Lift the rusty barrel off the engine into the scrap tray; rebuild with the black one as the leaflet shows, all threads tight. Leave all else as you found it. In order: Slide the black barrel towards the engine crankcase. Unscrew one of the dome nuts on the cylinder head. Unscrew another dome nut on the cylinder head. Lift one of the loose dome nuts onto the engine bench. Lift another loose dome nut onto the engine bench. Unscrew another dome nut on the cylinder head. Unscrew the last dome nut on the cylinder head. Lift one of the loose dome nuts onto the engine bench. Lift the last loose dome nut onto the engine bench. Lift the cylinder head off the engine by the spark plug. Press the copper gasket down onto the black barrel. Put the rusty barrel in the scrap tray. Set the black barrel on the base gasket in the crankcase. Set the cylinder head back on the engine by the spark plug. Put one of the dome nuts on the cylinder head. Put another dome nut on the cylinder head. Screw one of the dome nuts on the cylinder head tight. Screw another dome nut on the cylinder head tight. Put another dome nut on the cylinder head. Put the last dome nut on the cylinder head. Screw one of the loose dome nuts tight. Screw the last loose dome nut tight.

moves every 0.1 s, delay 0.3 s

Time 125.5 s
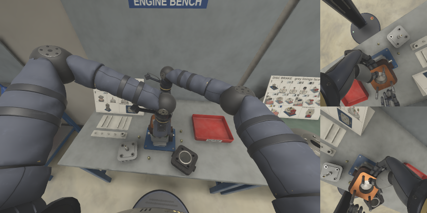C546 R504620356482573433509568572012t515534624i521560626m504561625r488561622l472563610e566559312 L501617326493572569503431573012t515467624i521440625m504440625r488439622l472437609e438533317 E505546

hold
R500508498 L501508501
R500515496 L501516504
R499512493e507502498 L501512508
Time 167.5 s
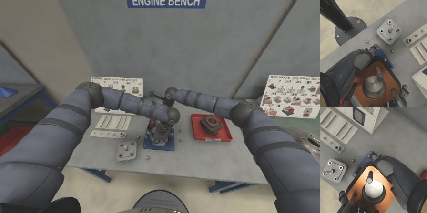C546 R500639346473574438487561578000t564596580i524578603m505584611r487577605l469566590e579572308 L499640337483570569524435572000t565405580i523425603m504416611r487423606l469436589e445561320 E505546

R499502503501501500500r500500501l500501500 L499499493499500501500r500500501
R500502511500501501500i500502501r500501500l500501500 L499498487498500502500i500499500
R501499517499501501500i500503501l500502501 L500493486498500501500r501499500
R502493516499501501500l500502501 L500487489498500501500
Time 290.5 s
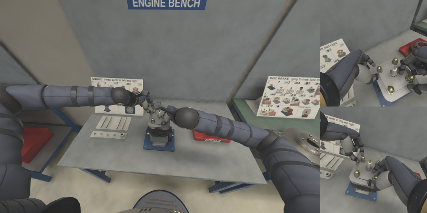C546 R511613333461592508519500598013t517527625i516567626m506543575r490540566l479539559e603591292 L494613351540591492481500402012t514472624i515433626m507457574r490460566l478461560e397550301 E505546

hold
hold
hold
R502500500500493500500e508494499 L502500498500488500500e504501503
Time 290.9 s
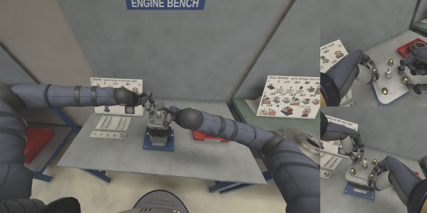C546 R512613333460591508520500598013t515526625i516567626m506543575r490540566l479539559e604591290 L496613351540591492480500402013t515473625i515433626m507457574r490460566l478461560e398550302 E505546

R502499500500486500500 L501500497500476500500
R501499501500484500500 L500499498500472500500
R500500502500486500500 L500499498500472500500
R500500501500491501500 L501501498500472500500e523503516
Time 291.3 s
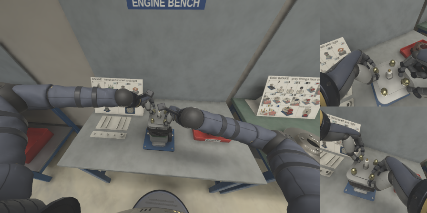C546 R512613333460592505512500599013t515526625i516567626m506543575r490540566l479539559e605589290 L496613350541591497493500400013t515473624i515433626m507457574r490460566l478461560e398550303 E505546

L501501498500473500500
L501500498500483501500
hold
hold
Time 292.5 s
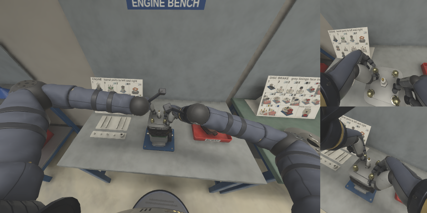C546 R512613333459591498495500600009t515529625i516564626m506543575r490540566l479539559e610587288 L496613350536592518544500410009t515471625i515436626m507457574r490460566l478461560e410554311 E505546

Rt503526489i505474488m501500497r500500497l500500497 Lt502474490i504524489m500500497r500500497l501500497
Rt505539480i508464478l501500497 Lt505462481i507535479
Rt505539479i508464478m500500497r500500497 Lt505460479i506536478m500500497r500500497l501499497
Rt505540479i508463478m500500497r500500497l501501498 Lt505460479i504537478m500500497r500500497l501499497
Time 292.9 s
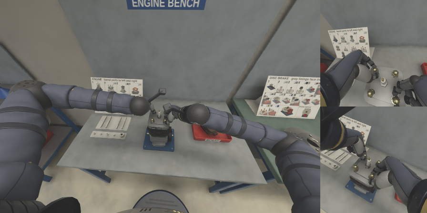C546 R512613333459591498495500600004t515532625i516559626m506544574r490540566l478539559e610587288 L496613350536592518543500410005t515469625i516441626m507457573r490460565l478461559e411554311 E505546

Rm500500497l501501498 L501500500i507536478m500500497
R500499500500504499500m500500497r500500497l500500498 L500500500500504500500m500500497r500500497l500500498
R500500500500512499500m500500497r500500497l500500498 L500500501500512500500m500500497r500500497l500500498
R500500499500520500500 L499500502500520500500
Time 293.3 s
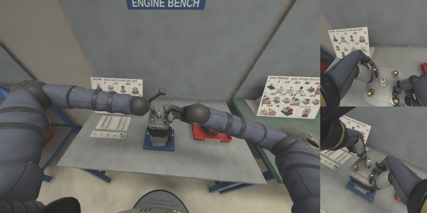C546 R512613333459591498495500600003t515533624i516558625m506544570r490540562l479540556e610587288 L496613350536592518544500410003t515467624i516442625m507456569r490460561l479460555e411554311 E505546

R500500498500525500500m500500497r500501497l500501498 L499500502500526500500m500500497r500499498l500499498e477495485
R500500499500528500500e472509514 L500500502500528499500
R500500499500529500500t510538480m500500497l500501498 L501500502500529499500t503461480i508535479m500499498r500499498
R501500499500527499500r499501499 L501500502500527500500
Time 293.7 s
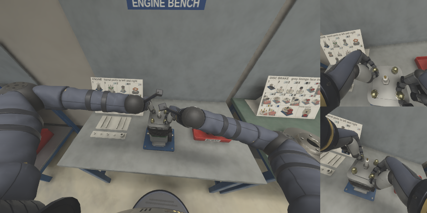C546 R512613333460591507517500599002t512534624i516558625m507544567r490540559l479540553e606590290 L496613350539592509523500403003t517467624i516442625m507456566r490460559l479460553e406553308 E505546

R501501499500523499500t515537481m500501498l500501499 L502500501500523500500t500461480m500499498r499499499l500499499
R502501499500516499500 L502499500500516500500e499490498
Rt518536481i507464478r500502499 Lt498460479i508535479r499498499
L502499499500502500500
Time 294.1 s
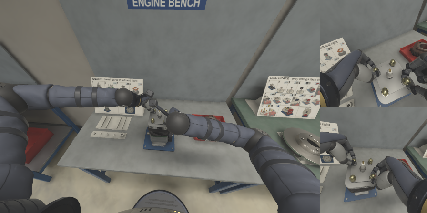C546 R512613332466591522555500583000t506536622i517558625m507544564r490541557l478541551e593594295 L496613351540591493482500402004t521468624i516443625m507455564r490459557l479459552e399550303 E505546

hold
hold
R502500500t510520493i502480491 Lt497478492i503520492
R502499500t499500500i500499500 Lt499500500i500501500
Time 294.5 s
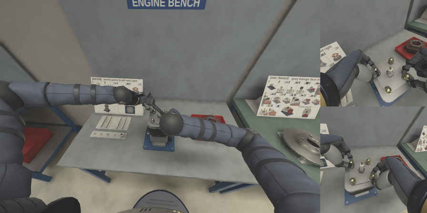C546 R512613332468591525563500578001t507536622i517558625m507545563r490543556l478542551e587595296 L496613351539591490473501404004t521468624i516443625m507455562r490457556l478458551e398548302 E505546

Rt500499500i501501500 Lt500501500i500499500
Rt500498500i501503500 L501499499t500502500i500498500
Rt501498500i501504500 Lt501503499i500497499
R501500499t503493500i500508500m500500502r500499502l500499501 Lt499508499i500493499m500500502r500501502l500501501
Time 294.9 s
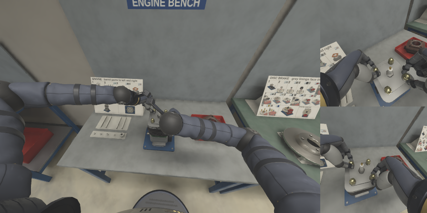C546 R512612332469592525563500577004t506533623i516559625m507545563r490543556l478542551e587595296 L496613351539591490473501404006t521469625i516441625m507455562r490457556l478458551e398548302 E505546

Rt507490501i499508500m500499505r500498505l501497503 Lt496507500i499490500m500501507r501503503l500500503
Rt507493501m500498508r500499504l500499504 Lt495504500i499493500m500501505r500502506l500501503
Rt505497501m500499507r500498506l500499503 Lm499500506r500501504l501502506
Ri499501500m500500506r500499505l500501504 Lt497499500m499500506
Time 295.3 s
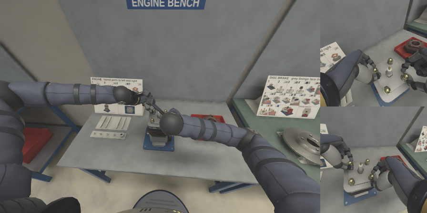C546 R512612332469592526563500578012t508528623i517566625m507545564r490543557l478541551e587595297 L496613351539591489472500404014t521475624i516435625m507455563r490458557l478459552e398548302 E505546

R499500500t501501500r500499505l501499504 Lm500500502r500500502l500500503
Rr500500502l501499504 Lm500500502r500500502l500500502
R499500500t501500500r500500501 Li500500501m500500502r500500502
Rr500500501 Lr500500502
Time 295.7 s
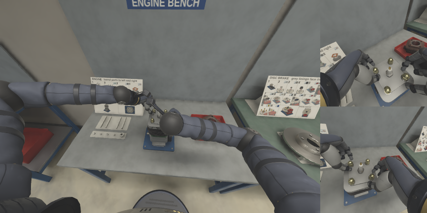C546 R512612332469592525563500578018t514523624i515570625m507543573r490540564l478540556e587595296 L496613351539591489472500404018t516476624i515430625m506456572r490460562l479461557e398548302 E505546

Lr500500502
Li500501500m500500501r500500502l501500501
R503492500t500491500i500509500e502494503 L499492499t500509500i500493500
R507478500499499500500t500486500i500514500e508478509 L497478499t500515500i500486500
R520474502496496500500e527463508 L487472497500499500500
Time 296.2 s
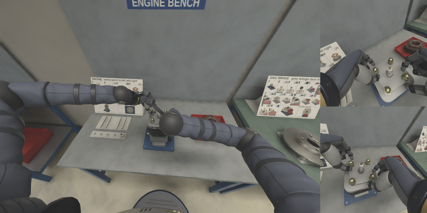C546 R512613332469592525563500578018t515524624i515570625m507543574r490540566l479539559e587595297 L496613351539591489472500404018t515476624i515429626m506457573r490460565l478461559e398548302 E505546

R538483504492490500500i500507500e554456494 L470476494500497501500
R550491504489487500500e566461478 L459481493500496501500
R553492503488486500500e562474467 L457483493500495500500
R553491503489486500500e553482462 L456485492499495500500
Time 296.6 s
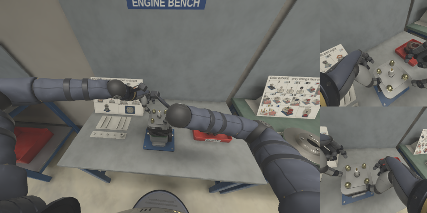C546 R519605333468593520559503581037t515511624i515583625m507543574r490540566l479539559e592586299 L491604350539591490474501404038t515489624i515416626m506457574r490460566l479461560e395544299 E505546

R552490503490487500500e544484462 L455485492499496501500
R551488501495488501500e537491459 L455484493500496501500
R551485498503488502500 L455484493500495501500
R551484495508489502500 L457484492500495501500
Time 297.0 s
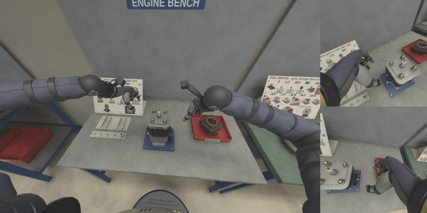C546 R542601334466594497541517589039t515510624i515584626m507544574r490540566l479539559e618573287 L472596347540592493481500402040t515491624i515415626m506457574r490460566l479461560e382543284 E505546

R550482494509489502500 L459484492500496501500
R549481494509490502500 L464487494500497500500
R547481494509490502500 L472491496499497500500
R541484495508491502500 L483494498
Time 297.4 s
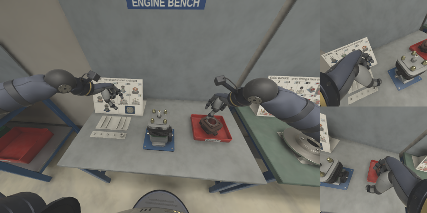C546 R564594333465593496524514596039t515510624i515584626m507544574r490540566l479539559e635569265 L452589343539592496488501401040t515491624i515415626m506457574r490460566l479461560e373546267 E505546

R531488497506494502500 L493498499
R519493498503497501500
R508497500 L500500501
hold
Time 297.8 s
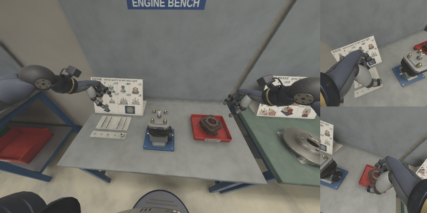C546 R583587331462592502510502599039t515510624i515584626m507544574r490540566l479539559e644560241 L442586342539592497492500400040t515491624i515415626m506457574r490460566l479461560e370550257 E505546

R499500500500500500500
hold
hold
hold
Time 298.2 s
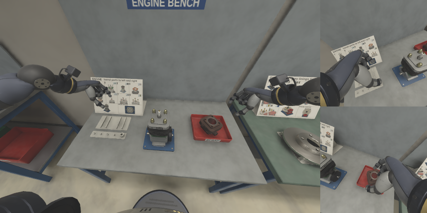C546 R587585330461592503508500600039t515510624i515584626m507544574r490540566l479539559e644558236 L442586342539592497492500400040t515491624i515415626m506457574r490460566l479461560e369550257 E505546

hold
hold
hold
R500500500
